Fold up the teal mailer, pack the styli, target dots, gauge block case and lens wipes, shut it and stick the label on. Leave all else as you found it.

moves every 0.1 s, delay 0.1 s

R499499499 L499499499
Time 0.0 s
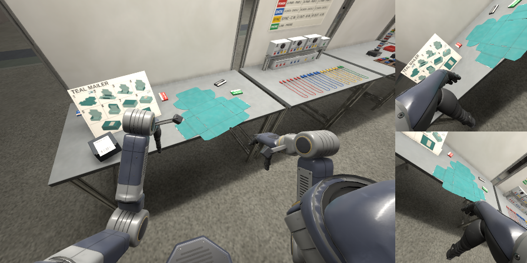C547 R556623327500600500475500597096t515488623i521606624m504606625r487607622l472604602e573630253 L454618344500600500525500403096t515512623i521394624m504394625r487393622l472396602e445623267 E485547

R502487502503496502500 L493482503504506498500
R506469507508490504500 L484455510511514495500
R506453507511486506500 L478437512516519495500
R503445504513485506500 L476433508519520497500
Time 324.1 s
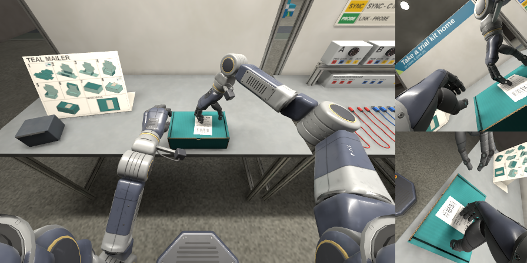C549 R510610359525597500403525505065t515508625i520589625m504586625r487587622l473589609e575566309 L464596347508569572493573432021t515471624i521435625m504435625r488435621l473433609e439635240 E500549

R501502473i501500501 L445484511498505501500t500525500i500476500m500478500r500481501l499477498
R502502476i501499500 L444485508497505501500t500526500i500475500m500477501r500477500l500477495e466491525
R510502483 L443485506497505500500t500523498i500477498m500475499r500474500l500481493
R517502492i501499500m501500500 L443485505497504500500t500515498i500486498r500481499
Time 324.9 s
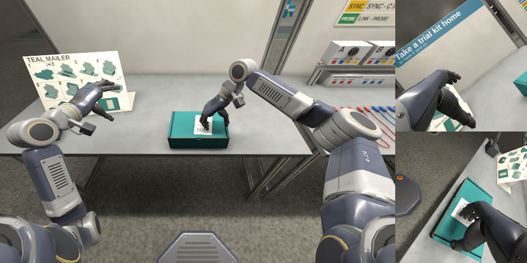C549 R516610352525597499403525504064t515507625i521587626m505586626r487587622l473589609e585568304 L416583355516574565483567428096t515513623i521394624m504394625r488394621l472398603e412626259 E500549

R502502525i500499499
R501502524m499501500
R496502519
R490501514i499501500
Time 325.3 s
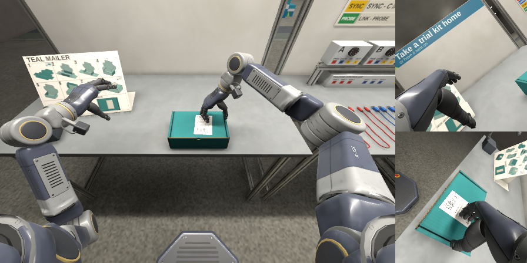C549 R515610363525597499403525504063t515507625i521585625m505584625r487587622l473589609e578566308 L415583354517574565482567428096t515513623i521394624m504394625r488394621l472398604e410625260 E500549

R483501508m499504501
R479501502e482497506
R479501496i500503501m499505501e486496505
R482502491
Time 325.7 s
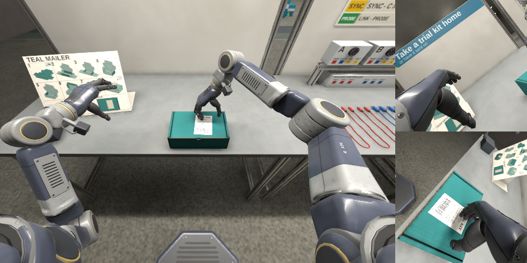C549 R508610365526597499403526504062t515507625i521584625m504584625r487587622l473589609e570565310 L415583354517574565482567428096t515513623i521394624m504394625r488394621l472398604e410625259 E500549

R489502483i500504500m500506500 L501499499
R496502476
R500502474i501504500
R501502473i501503500m501503501
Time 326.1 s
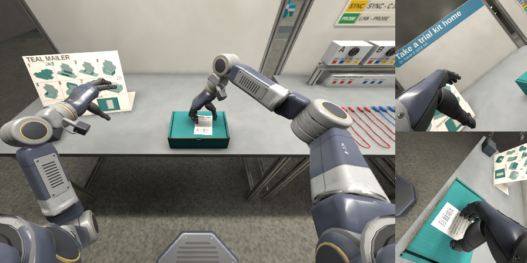C549 R504610358525597499403525504065t515507625i520587625m503588625r487587622l473589609e572565310 L415583354517574565482567428096t515513623i521394624m504394625r488394621l472398604e410625259 E500549

R501502473e513502495
R501502475m501501501e512500495
R501502483i501500500m501500501
Ri500499500
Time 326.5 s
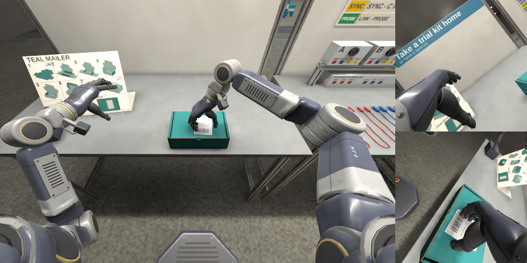C549 R504610348525597500403525505066t515507625i521589625m504588625r487587622l473589609e578567307 L415583354517574565482567428096t515513623i521394624m504394625r488394621l472398604e410625259 E500549

Ri500498500m501500501
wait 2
Rm501500500
hold
L502499499
R501501498
hold
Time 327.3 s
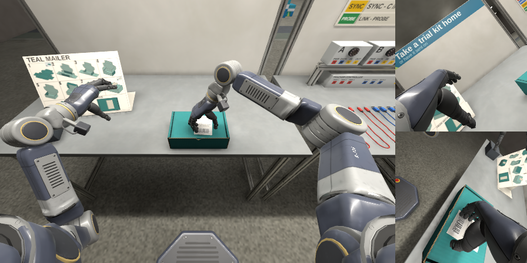C549 R504611348525597499403525504065t515507625i521587625m504587625r487587622l473589609e579567307 L415583354517574565482567428096t515513623i521394624m504394625r488394621l472398604e410625259 E500549

Ri500499500
hold
R502495498m500500501
R504484498
R513475498t500491500i500509500m500509500r500509500l499507497
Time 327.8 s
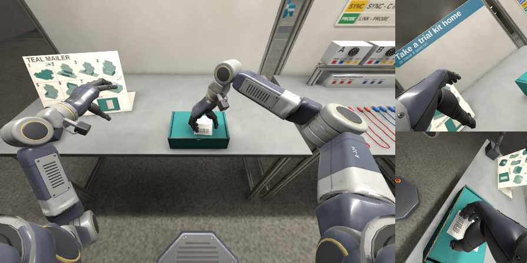C549 R504609347526597499403526504064t515507625i521586625m505587626r487587622l473589609e579567307 L416583354517574565482567428096t515513623i521394624m504394625r488394621l472398604e410625259 E500549

R526473496t500483499i500514500m500517499r500517500l500511495
R540474495t500482498i500517499m500517499l500512495e525488488 L501499499
R549474494t500489498r500509500e530488483
R553475493i500505499r500505500l499504498e530491480
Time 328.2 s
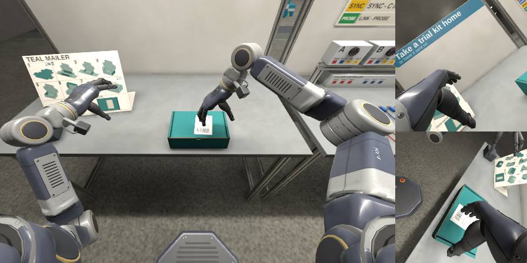C549 R517597346526597499404526504096t515490624i521604625m504604625r487603622l473601604e586561304 L416582354517574565482567428096t515513623i521394624m504394625r488394621l472398604e410625260 E500549

R554475493l499503499e528492479
R553478489501505502500e531497474
R551482483503514507500e540506461
R550486477504523511500e544515447
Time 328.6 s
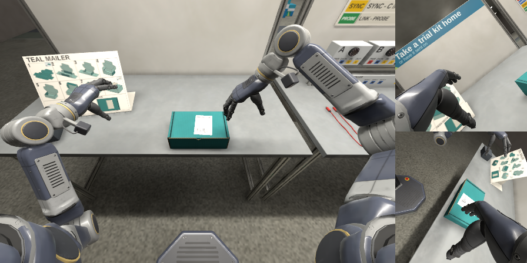C549 R540588342523597499403523510096t515488623i521606624m504606625r487607622l472603603e600559293 L416583354517574565482567428096t515513623i521394624m504394625r488394621l472398604e410625259 E500549

R550489473505528514500e541523437
R548490471505530515500e534527431
R547491470505531516500e524530428
R536493477504524512500
